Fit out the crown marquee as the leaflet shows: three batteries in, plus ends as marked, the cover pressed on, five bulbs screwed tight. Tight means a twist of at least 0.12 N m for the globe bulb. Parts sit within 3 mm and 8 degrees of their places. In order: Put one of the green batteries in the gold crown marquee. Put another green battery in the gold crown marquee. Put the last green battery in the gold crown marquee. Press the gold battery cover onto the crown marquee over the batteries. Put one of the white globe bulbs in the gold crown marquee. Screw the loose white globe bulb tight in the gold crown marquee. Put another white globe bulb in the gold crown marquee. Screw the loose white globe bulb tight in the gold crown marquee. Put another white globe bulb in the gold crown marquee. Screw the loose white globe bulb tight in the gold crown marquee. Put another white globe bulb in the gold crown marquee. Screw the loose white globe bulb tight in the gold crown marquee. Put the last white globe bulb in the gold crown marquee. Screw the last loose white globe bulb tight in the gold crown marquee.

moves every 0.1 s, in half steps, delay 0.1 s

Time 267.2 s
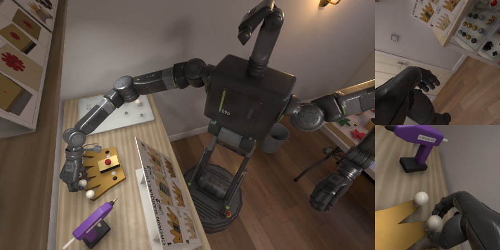C549 R393708342500600500480500402031t515524625i524569626m506569625r490540566l478539559e439641427 L642685316504589455594511531060t515491624i521416625m504416625r488415622l473416611e680572367

R499500498500548500500t501514497i499496499m500493498r500500497l501500497
R501500497500560500500m500495498
R501500497500564500500i499495499m499494498r500500497e502502512
R501500497499566498500t502514497i499494499r500500497l501500498e508526505
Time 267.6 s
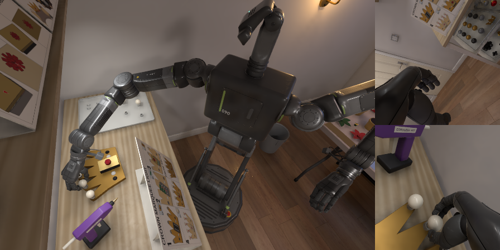C549 R393709342500600500446500416028t514526624i524568625m506569625r490540563l479539556e439640430 L642684316504589455594511531060t515491624i521416625m504416625r488415622l473416611e681572367

R499500498500572500500t502515496i499493498m500492497l500500498e516542496
R499500498500584500500t503517495i499492498m500492497r500500497l500500498
R497500499500596500500r500500497l500500498
R499498498500602500500l500501498
